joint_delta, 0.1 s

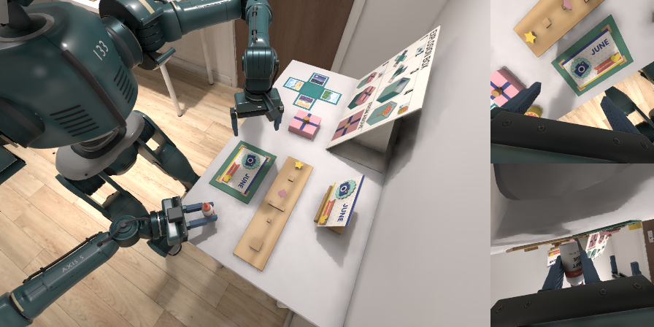R joints 45 51 -94 124 -39 -29 -89, 388 -25 45, 62 74 -27, -77 64 0, 29. L joints 92 59 -90 120 91 -91 12, 388 230 138, 0 0 -100, -76 -65 0, 110. Torso joints 363. Base. Camera 589 -162 634, -28 46 -84, 86 50 -2

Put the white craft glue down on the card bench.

R497501501499497502503499 B500500500
